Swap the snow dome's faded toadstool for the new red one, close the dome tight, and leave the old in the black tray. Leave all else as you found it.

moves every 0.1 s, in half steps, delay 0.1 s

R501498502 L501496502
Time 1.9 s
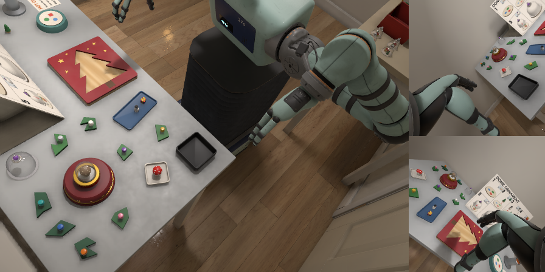C558 R481632414500600500423500436080t513490603i518589604m503590605e455595489 L562622331499600499576501565080t513510603i518411604m503410605e641619340

B505500500
B517500500
B530500500
B538500500
B539500499
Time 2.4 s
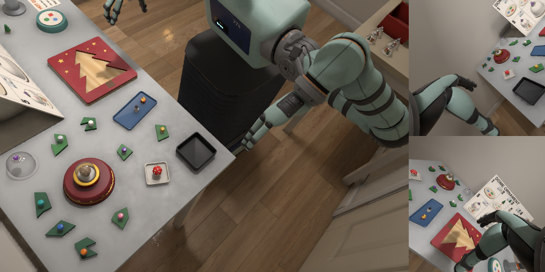C558 R474632408500600500423500436080t513490603i518589604m503590605e449596485 L555622325499600499576501565080t513510603i518411604m503410605e636618335

R501494504 B531500499
B516500500
hold
hold
hold
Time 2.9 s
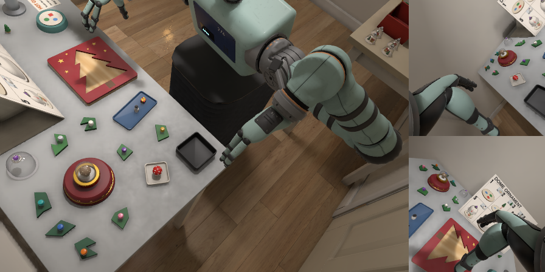C558 R467631402499600500423499436080t513490603i518589604m503590605e440595477 L547621319499600499576502565080t513510603i518411604m503410605e626619327

hold
hold
hold
hold
hold
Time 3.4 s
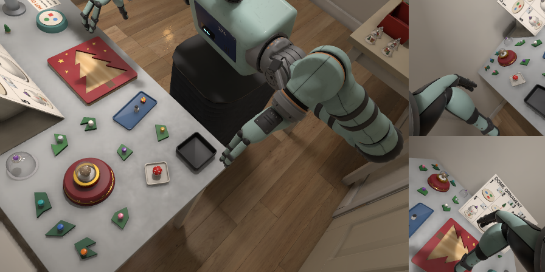C558 R465632401500600500423500436080t513490603i518589604m503590605e439596477 L546622318499600499576501565080t513510603i518411604m503410605e626619327

hold
hold
hold
Le490508491
Le485516486
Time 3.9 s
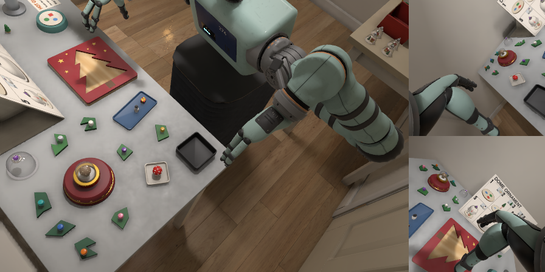C558 R466632401500600500423500436080t513490603i518589604m503590605e439595477 L546622318499600499576501565080t513510603i518411604m503410605e626619327

Le483518486
Le483520486
L491500502500504500500t500496501i500504501m500504500e480512487
L468506503500516500500m500505500e482500490
L450514502500524500500t500496501i500505501m500505500e481490491
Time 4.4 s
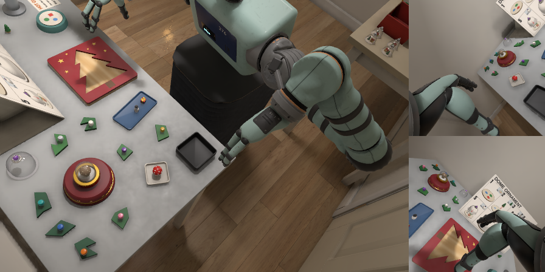C558 R466632401500600500423500436080t513490603i518589604m503590605e439595477 L543623318499600499579501561080t513507604i518414605m503414605e620623323

L442518503500528500500t500495501m500501500e481486491
L440518500500530502500t500489501i500506501m500502500e479482493
L443516499499528504500t500498500i500501500m500501500e470494487
L443518499500528502500t500495501i500504501m500504500e451518474
L440518500500528502500t500505499i500498499m500501500
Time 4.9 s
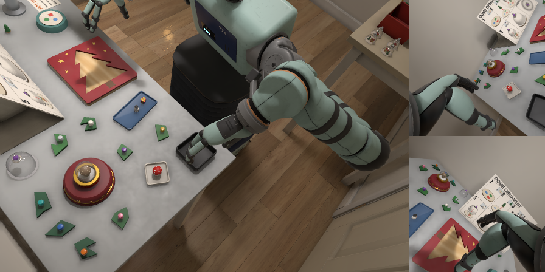C558 R466632402500600500423500436080t513490603i518589604m503590605e439595477 L529628317500600500592500540070t513500605i518419606m503416605e615619321

L440518502500528502500
L440518502500530502500t500504499
L442518503500530502500
L442518503500528502500
L442518501500526502500
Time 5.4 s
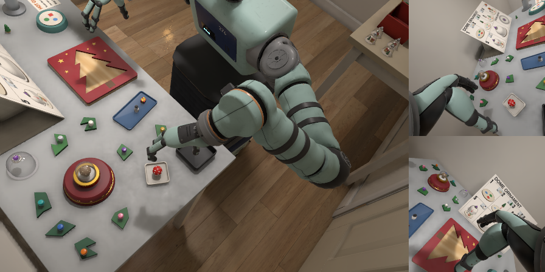C558 R466632401500600500423500436080t513490603i518589604m503590605e439595477 L512634317500600500599500513073t513504604i518418605m503417605e597629313

L440518500500526502500
L440518500500528502500
L440518500498528501500e425536505
L443518499498528501500
L443518499500528502500
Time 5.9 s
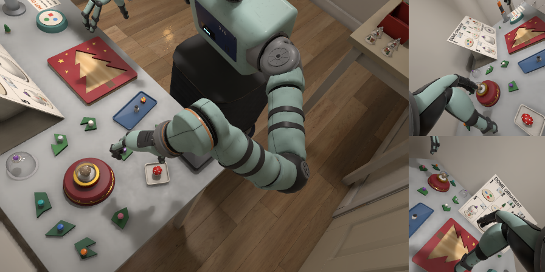C558 R466632402500600500423500436080t513490603i518589604m503590605e439595477 L495640316499600500599501486074t513504604i518418605m503417605e577638312

L443518499500526502500
L444518501500526502500
L444518501498528501500
L445516499498528501500
L445516497500526502500
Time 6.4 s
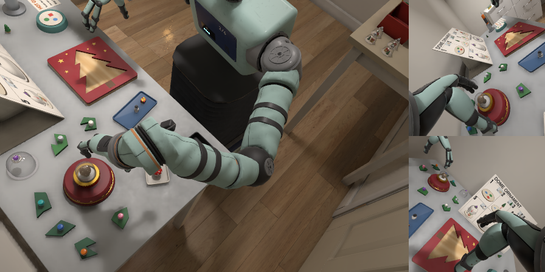C558 R465632402500600500423500436080t513490603i518589604m503590605e439595477 L477647314499600501590501457074t513504604i518418605m503417605e555641318

L443516497500526502500
L453514499498522501500
L477506503498512501500
hold
hold
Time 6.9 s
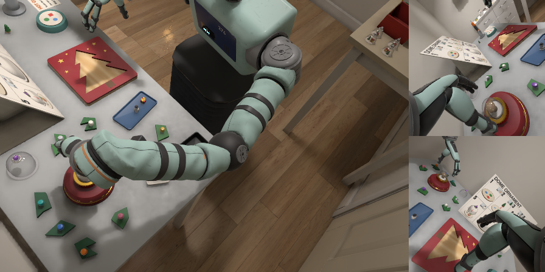C558 R465632402500600500423500436080t513490603i518589604m503590605e439595477 L467650314499600501582501443074t513504604i518418605m503417605e544639323

hold
hold
hold
L504494501
hold
L503494503
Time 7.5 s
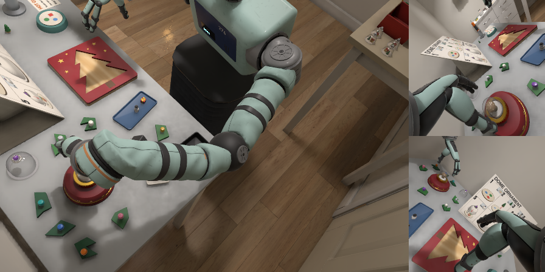C558 R465632402500600500423500436080t513490603i518589604m503590605e439595477 L467650314499600501582501443074t513504604i518418605m503417605e544639323

hold
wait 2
L501500502
L501504502
L500508502
L500508502
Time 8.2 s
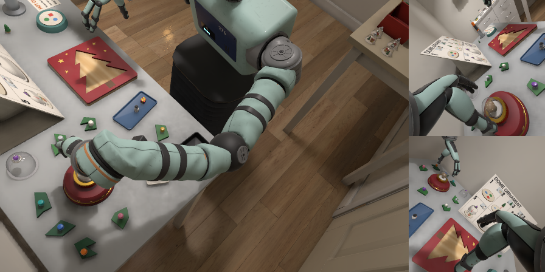C558 R465632402500600500423500436080t513490603i518589604m503590605e439595477 L467651314499600500582501443074t513504604i518418605m503417605e544640323

L500506502
L500506502
L501508502
L501508502
L501506502
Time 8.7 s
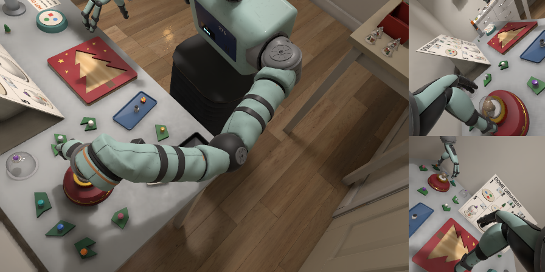C558 R465632402500600500423500436080t513490603i518589604m503590605e439595477 L467654314499600501583501444074t513504604i518418605m503417605e544641323

L501506502
L501508502
L501508502
L501508502
L501508502
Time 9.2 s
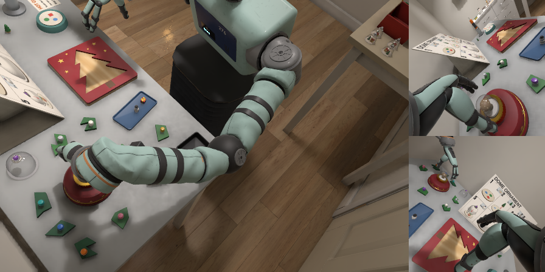C558 R465632402500600500423500436080t513490603i518589604m503590605e439595477 L466657314499600501582502443074t513504604i518418605m503417605e544643323

L502508500
L504508501
L503508503
L501508502
L502506500
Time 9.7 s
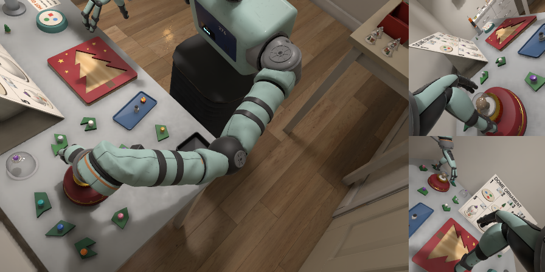C558 R465632402500600500423500436080t513490603i518589604m503590605e439595477 L466660314499600501582501443074t513504604i518418605m503417605e545645323

L502506500
L501508502
L503508503
L503506503
L501506502
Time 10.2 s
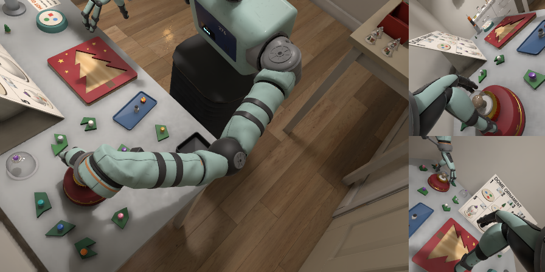C558 R465632402500600500423500436080t513490603i518589604m503590605e439595477 L466663314499600501583501444074t513504604i518418605m503417605e545647324

L501508502500500498500
L501508502
L501506502
hold
hold
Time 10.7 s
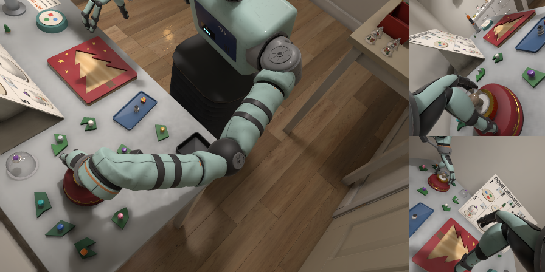C558 R465632402500600500423500436080t513490603i518589604m503590605e439595477 L466666314500600501583501444074t513504604i518418605m503417605e545648324

L504498501t500498500i500503500m500502500
L504500499t500492500i500508500m500507500
Lt500488500i500513500m500512500
Lt500489500i500507500m500512500
Li500505500m500502500
Lt500485500i500511500m500502500
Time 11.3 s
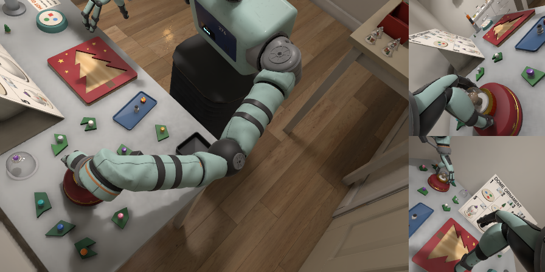C558 R465632402500600500423500436080t513490603i518589604m503590605e439595477 L466666314499600501583501444054t513494605i518427605m504428605e545649324

Lt501474497i499518499m500506499
Lt502473496i499519498m500508499
L503496503500498500500t502472494i499521497m500510498
L503496503500490502500t502472494
L501498502500482502500i500522497
L503496503500478500500i500521497
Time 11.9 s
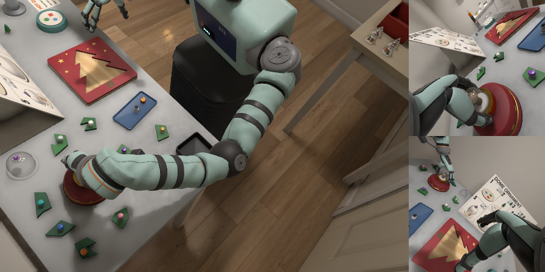C558 R465632402500600500423500436080t513490603i518589604m503590605e439595477 L466666314499600501586501448050t512492605i517428605m503429605e546649323

L503496503500478500500
L502498500500478500500t504476496i499518498m501508499
L504496501500476500500t504478497i499516498m500506499e504514501
L504496501500476500500t503481497i499515498
L502498500500480500500t503482498i499514499m500506499
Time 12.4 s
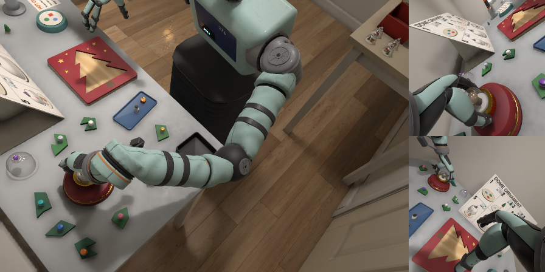C558 R465632402500600500423500436080t513490603i518589604m503590605e439595477 L466666314499600500596501470051t512492605i518428605m503429605e551653322

L502496500500488500500t503483498
Lm500505500
hold
Lt502481498i499515499
L503498503500496500500t502480497i499516498m501506499
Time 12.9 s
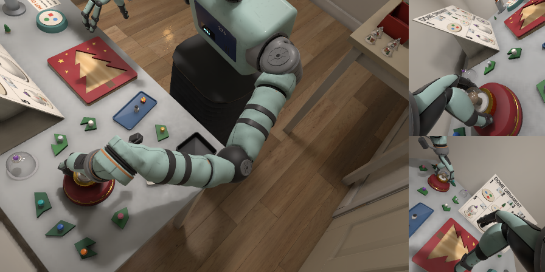C558 R465632402500600500423500436080t513490603i518589604m503590605e439595477 L466666314499600500597501475051t513492605i518428605m503428605e551653322

L501498502500474500500
L501498502500452500500
L503498503500444500500t502479497m500506499
L503498503500442500500
L501496502500440500500
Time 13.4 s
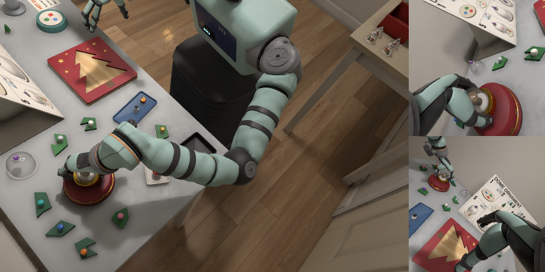C558 R465632402500600500423500436080t513490603i518589604m503590605e439595477 L466667314499600500599501517051t512492604i517428605m503429605e555653320

L501496502500442500500t503481498i500515499
L504498501500442500500
L504496501500442500500
L501496502500442500500t502482498m500506499
L501498502500442498500
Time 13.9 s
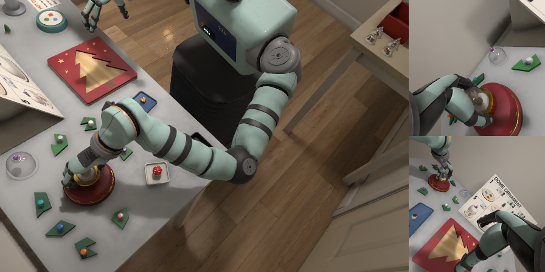C558 R465632402500600500423500436080t513490603i518589604m503590605e439595477 L466666315499600500578501563051t513492605i518428605m503429605e553651320

L501498502500442498500t502481498
L501498502498442500500
L501498502498440500500
L501498502500442500500t502478497i499516498
L501498502500442500500t502477496i499517498m500506499
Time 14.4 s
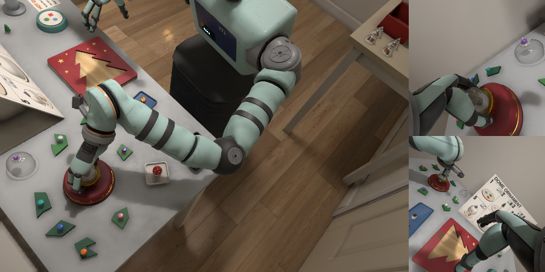C558 R465632402500600500423500436080t513490603i518589604m503590605e439595477 L465666315500600499532501595051t513492605i518429605m503429605e545647324

L501496502500442500500e460460519
L501496502500442500500e466434514
L501498502500442500500e464420520
L503498503500442500500t504480498i499515499e462426528
L503498503502446500500t504482499i499513499m501505500e463428536
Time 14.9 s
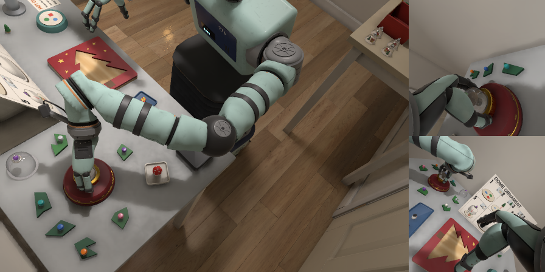C558 R466632402500600500423500436080t513490603i518589604m503590605e439595477 L464666314500600499476502597051t512492604i518429605m503429605e535632328

L502496500502466500500t503483499
R502496500 L502496500500488500500i499513499m500504500e490486514
L504498501500498500500t503480497i499515498m500505499
Lt503475496i499517498m500507499
Lt503479497i499514498m500506499
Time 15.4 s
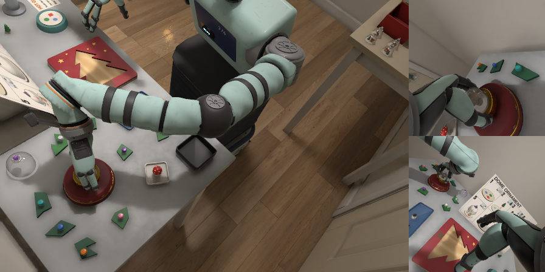C558 R465632402500600500423500436080t513490603i518589604m503590605e439595477 L464666314501600499456501590051t513493605i517429605m503429605e530621333

Lt501492500i500505500m500502500
Lt500501500i500499500m500499500
Lt500501500i500499500m500498500
Lt500502500i500498500m500498500
Lt500502500i500498500m500497500
Lt500505500i500495500m500495500
Lt500506500i500494500m500494500
Li500496500
Lt500502500m501497500
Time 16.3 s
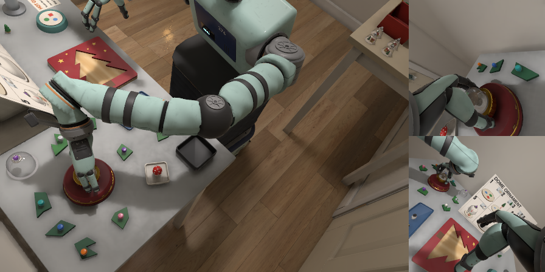C558 R465632402500600500423500436080t513490603i518589604m503590605e439595477 L464667314501600499456501590066t513500605i518421605m503422605e530621333

L501496502500504500500
L502496500500530500500e518500484
L504496501500560500500
L506496501500574500500
L504496501501578502500
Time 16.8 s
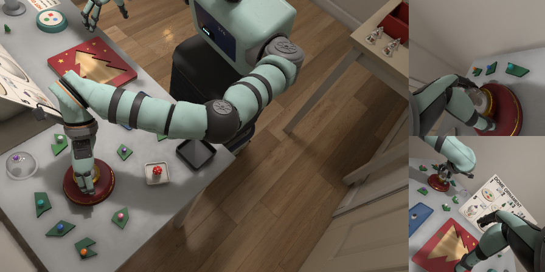C558 R465632402500600500423500436080t513490603i518589604m503590605e439595477 L464667314501600499479501598068t513501605i518421605m504420605e535621329

L501498502501578502500e554548464
L501498502500576500500
L504498501500576500500
L504498501502578500500
L502498500502578500500
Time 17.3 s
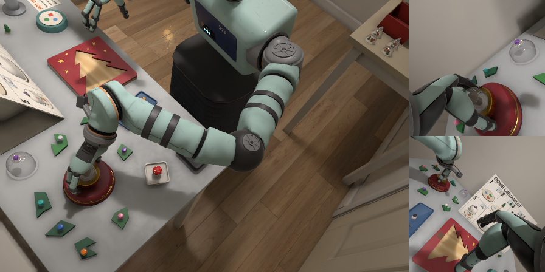C558 R465632402500600500423500436080t513490603i518589604m503590605e439595477 L465666315500600499551501586068t513501605i518421605m504420605e551631319

L502498500502576500500
L502496500502578500500
L502496500501578502500
L502498500502576500500
L501498502502576500500
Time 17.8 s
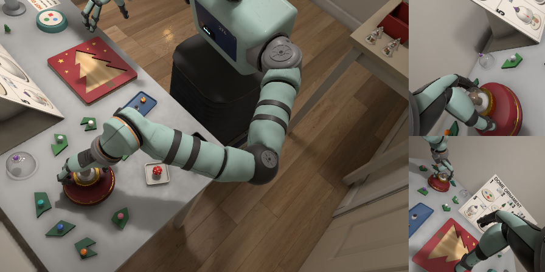C558 R466632402500600500423500436080t513490603i518589604m503590605e439595477 L466666314499600499598501520068t513501605i518421605m504420605e560638316

L501498502502578500500
L502498500500578500500
L500496500500578500500
L500496502500574500500
L501498504500548500500
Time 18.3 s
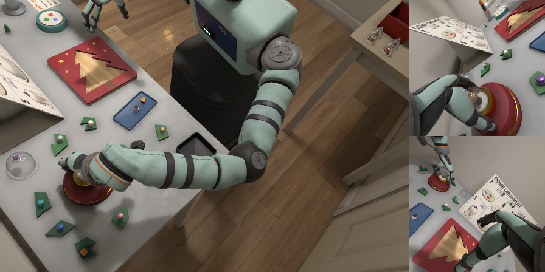C558 R466632402500600500423500436080t513490603i518589604m503590605e439595477 L467666313499600501589501455068t513501605i518421605m504420605e553640318

hold
hold
hold
Lt500498500i500503500m500502500
L501496502t500493500i500508500m500508500
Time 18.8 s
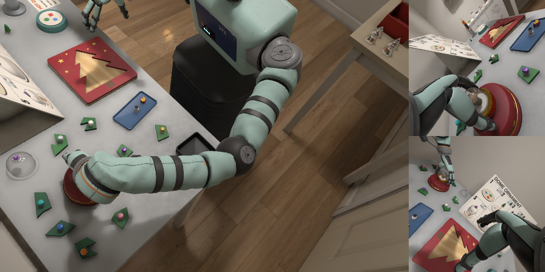C558 R466632402500600500423500436080t513490603i518589604m503590605e440595477 L467666314499600501578501437068t513501605i518421605m504420605e548639321

Lt500491500i500506500
Li500504500m500502500
Lt501483499i500511500m500505500
Lt501474496i500518498m500508499
Lt502472496i500519498m500509499
Lt502471494i499521497m500511498
Li499521497
hold
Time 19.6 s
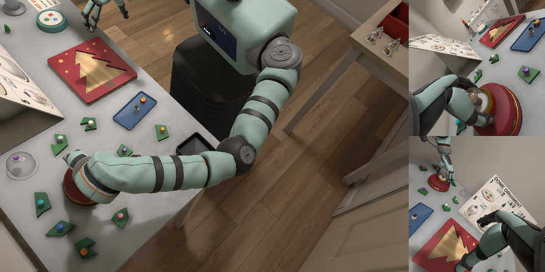C558 R465632402500600500423500436080t513490603i518589604m503590605e439595477 L466666314500600501578501437051t513492605i518429605m503429605e548639321

Lt502472494m500509498
Lt502474496i500518498m500509499
Lt501477496i500516498m500508499
L501496502500498502500t501481497i500514498m500506499
L501496502500476502500t501483498i499512499m501505499
L502496500500452500500t501484498
L504496501500442500500
L504496501500438500500
L502496500500438500500t502481498i499513499
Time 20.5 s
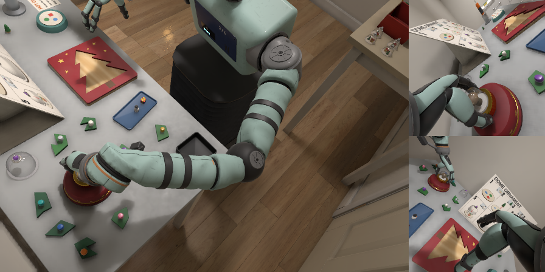C558 R465632402500600500423500436080t513490603i518589604m503590605e439595477 L466666314499600500593501463051t512493604i518429605m504429605e555640318

L502496500500438500500t502480498i499515499m500507500
L503496503500438500500t502479497m500507499
L501496502500440500500t502479497i499516498
L502496500500440500500t502479497
L502496500500438500500t502478497
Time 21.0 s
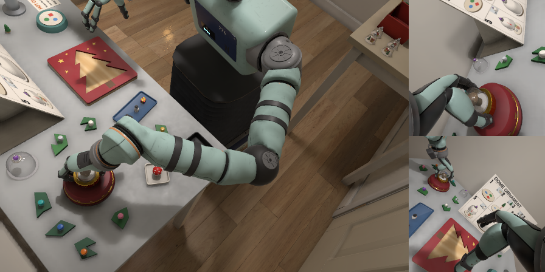C558 R465632402500600500423500436080t513490603i518589604m503590605e439595477 L466666314499600500598501522051t513492604i518429605m504429605e561637315

L503496503500438500500
L503496503500438500500
L503496503500438500500t501480497i499515498
L503496503500440500500
L503496503500440500500
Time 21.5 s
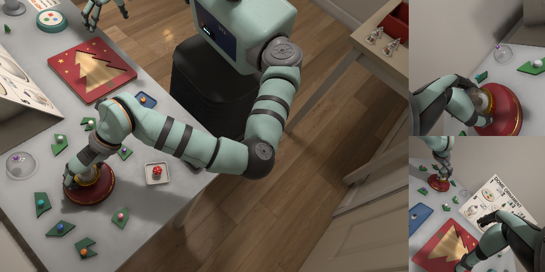C558 R465632402500600500423500436080t513490603i518589604m503590605e439595477 L465666315499600499568501573051t513492604i518428605m504429605e555632317

L504496501500438500500t501481498m500506499
L504496501500438500500
L503496503500438498500t500482498i499514499
L503496503500438498500
L503496503500438500500
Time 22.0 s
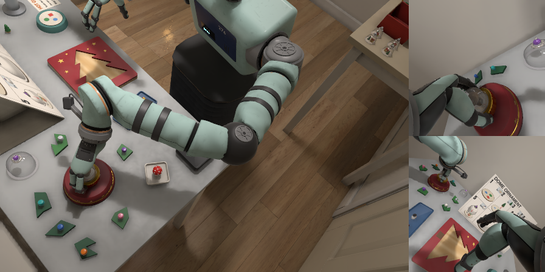C558 R465632402500600500423500436080t513490603i518589604m503590605e440595477 L465666315500600499516501599051t514492605i518428605m504429605e544626323

L503494503500438500500t500481498
L503494503500442500500
L504494501498464500500t500479497i499516498m500507499e468482529
L504492501498488500500t500477496i499517498
hold
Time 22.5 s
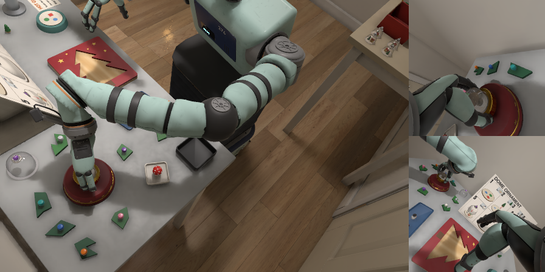C558 R465632402500600500423500436080t513490603i518589604m503590605e440595477 L464666314501600499466501594051t513492605i518429605m504429605e533619331

hold
L505494503t501481498i499513499m500506499
Lt500493500i500505500m500502500
Lt500501500i500499500m500499500
Lt500501500i500499500m500499500
Lt500501500i500498500m500498500
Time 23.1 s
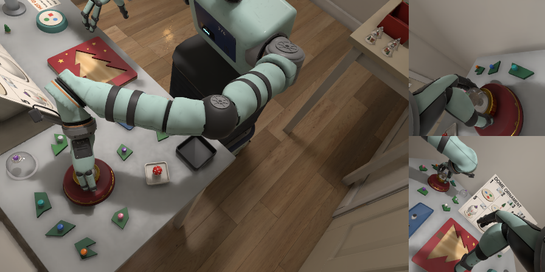C558 R465632402500600500423500436080t513490603i518589604m503590605e440595477 L464666314501600499465501594054t513494605i518427605m503428605e533618332

Lt500502500i500498500m500498500
Lt499505500i500496500m500495500
Lt499507500i500494500m500494500
Lt500505500
Li500498500
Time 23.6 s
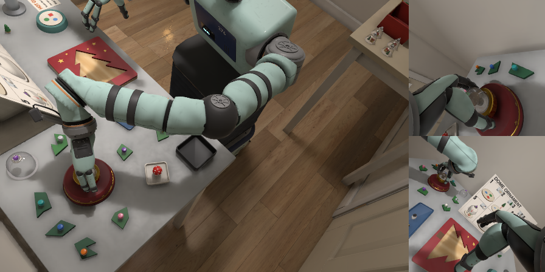C558 R465632402500600500423500436080t513490603i518589604m503590605e439595477 L465666314501600499465501594067t513501605i518421605m503422605e533618332

L504496501500502500500
L502496500502528500500
L502498500502558500500
L504498501500572502500
L504496501500576502500
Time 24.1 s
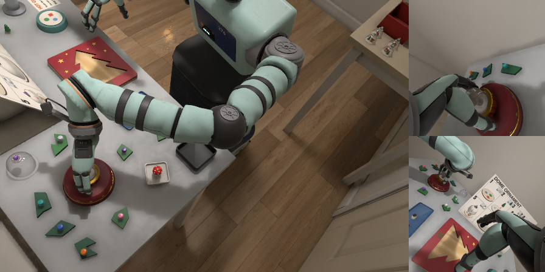C558 R465632402500600500423500436080t513490603i518589604m503590605e439595477 L465666315500600499501501600068t513501605i518420605m503421605e540623325

L504496501500576500500
L502496500500574500500
L501498502502574500500
L501498502502574500500
L502498500502576500500
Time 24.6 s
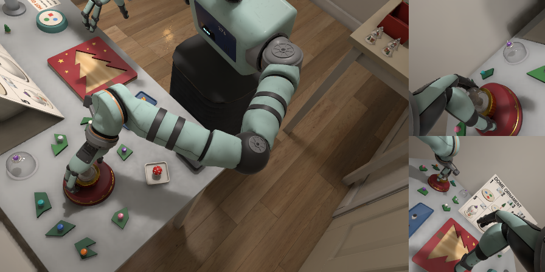C558 R465632402500600500423500436080t513490603i518589604m503590605e439595477 L465666315500600499562501579068t513501605i518420605m503421605e552629318

L502498500501576502500
L502498500501574502500
L502498500502574500500
L502498500502574500500
L501496502500574500500
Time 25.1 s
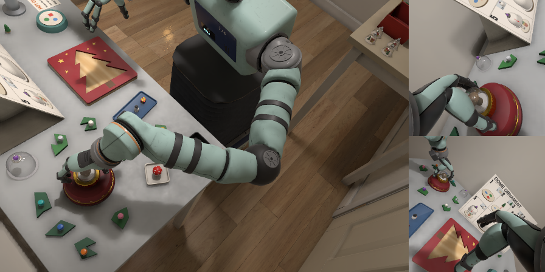C558 R466632402500600500423500436080t513490603i518589604m503590605e439595477 L466666314500600500598501518068t513501605i518420605m503421605e561636315

L501498502500576500500
L500498502500576500500
L500496502500576500500
L501496502500572500500
L503498503500546500500
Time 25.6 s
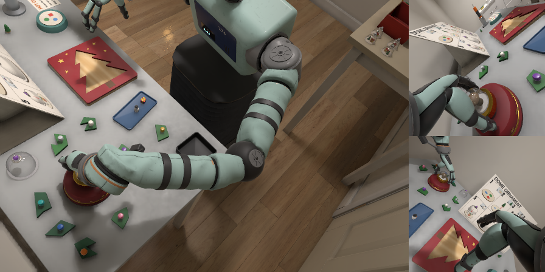C558 R465632402500600500423500436080t513490603i518589604m503590605e439595477 L466666314499600501585501448068t513501605i518420605m503421605e553639318

hold
hold
hold
Lt500498500i500502500m500502500
Lt500492500i500508500m500508500
Lt500491500
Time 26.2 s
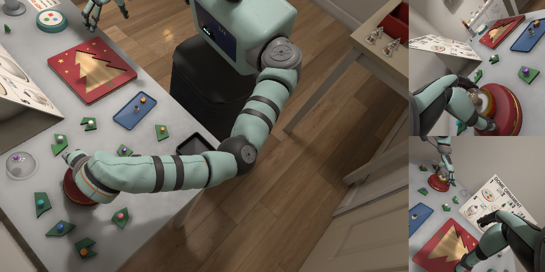C558 R466632402500600500423500436080t513490603i518589604m503590605e439595477 L467666314499600501578501437067t513501605i518421605m503421605e548639320

Lm500502500
Lt499500500m500501500
Lt500493500i499505500m500503500
Lt501482498i499512499m500507499
Lt502471495i499519498m500510498
Lt501471495i500519498
Lt501471494i500521497m500512498
Lt501472494i499520497m501511498
Lt501473495i499518497
Lt500476496i499516498m501509499
L502496500500498502500t500480497i499514499m500508499
